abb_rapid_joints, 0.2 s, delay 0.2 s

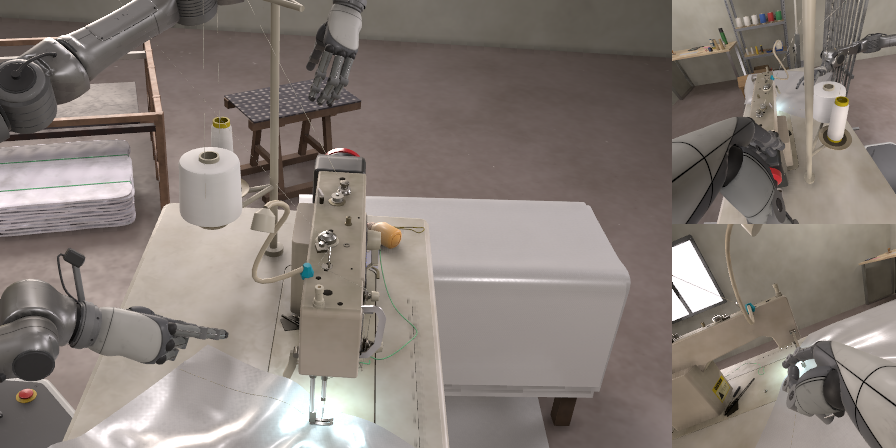R joints 70 26 -64 83 -105 30 -114, 599 222 122, -28 77 -57, 94 34 0, 0, tips 27 85 102, 31 119 131, 5 43 71, -10 41 63. L joints 64 114 -79 49 -32 107 115, 338 705 321, -32 -27 -91, -84 52 13, 104, tips 9 10 133, 25 -112 135, 6 -113 135, -11 -113 131. Torso joints 581. Camera 1454 -293 936, -61 59 -53, 67 74 5
T_ROB_R: MoveAbsJ [70.3,26.3,-64.5,82.7,-105.0,29.6,-114.4], vmax, fine, tool0;
T_ROB_R: g_MoveTo 0.0;
T_ROB_R: Set_thumb [27.2,85.3,102.0];
T_ROB_R: Set_index [31.2,118.7,130.9];
T_ROB_R: Set_middle [5.4,43.5,70.5];
T_ROB_R: Set_ring [-10.4,40.9,63.2];
T_ROB_L: MoveAbsJ [64.3,113.8,-78.8,49.0,-32.3,106.6,115.2], vmax, fine, tool0;
T_ROB_L: g_MoveTo 103.7;
T_ROB_L: Set_thumb [8.8,10.0,133.1];
T_ROB_L: Set_index [24.9,-112.4,134.9];
T_ROB_L: Set_middle [6.5,-112.6,135.3];
T_ROB_L: Set_ring [-11.4,-113.2,131.3];
Set_torso [580.9];

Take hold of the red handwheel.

T_ROB_R: MoveAbsJ [70.3,26.3,-64.5,82.7,-104.9,29.5,-114.5], vmax, fine, tool0;
T_ROB_R: Set_thumb [27.3,85.1,102.2];
T_ROB_R: Set_index [31.2,118.5,131.0];
T_ROB_R: Set_middle [5.8,43.1,69.5];
T_ROB_R: Set_ring [-10.3,41.0,63.1];
T_ROB_L: MoveAbsJ [56.0,107.1,-87.5,37.2,-7.2,106.0,106.4], vmax, fine, tool0;
